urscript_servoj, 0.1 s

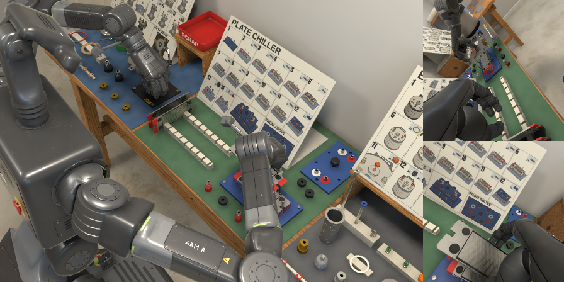R joints 72 61 -69 118 60 -65 57, 479 -200 126, -5 21 -98, 99 10 -3, 55, tips 16 11 124, 23 81 125, 6 81 125, -10 43 56, -22 42 51. L joints 89 64 -76 124 101 -62 -29, 387 157 185, 16 2 -99, -10 100 0, 14, tips 15 -32 124, 24 -61 126, 6 -61 126, -10 -40 66, -21 -39 59. Torso joints 252. Base. Camera -105 -747 1103, 41 53 -75, 79 -61 0
servoj([1.2573, 1.0686, -1.2015, 2.0681, 1.0546, -1.1380, 1.0000]) # right
rq_move(110) # right
set_thumb([0.016, 0.011, 0.124]) # right
set_index([0.023, 0.081, 0.125]) # right
set_middle([0.006, 0.081, 0.125]) # right
set_ring([-0.010, 0.043, 0.056]) # right
set_little([-0.022, 0.042, 0.051]) # right
servoj([1.5455, 1.1130, -1.3307, 2.1648, 1.7671, -1.0759, -0.5063]) # left
rq_move(218) # left
set_thumb([0.015, -0.032, 0.124]) # left
set_index([0.024, -0.061, 0.126]) # left
set_middle([0.006, -0.061, 0.126]) # left
set_ring([-0.010, -0.040, 0.066]) # left
set_little([-0.021, -0.039, 0.059]) # left
set_torso([0.252])
set_base([0.000, 0.000, 0.0000])

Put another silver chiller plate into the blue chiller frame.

servoj([1.2691, 1.0481, -1.2412, 2.1116, 0.9082, -1.2520, 1.0489]) # right
rq_move(149) # right
set_thumb([0.017, 0.023, 0.123]) # right
set_index([0.024, 0.075, 0.125]) # right
set_middle([0.006, 0.075, 0.124]) # right
set_ring([-0.011, 0.042, 0.056]) # right
servoj([1.4571, 1.1371, -1.3829, 2.1579, 1.7291, -1.0035, -0.6010]) # left
set_middle([0.006, -0.062, 0.126]) # left
set_torso([0.250])
set_base([0.000, 0.000, -0.0002])
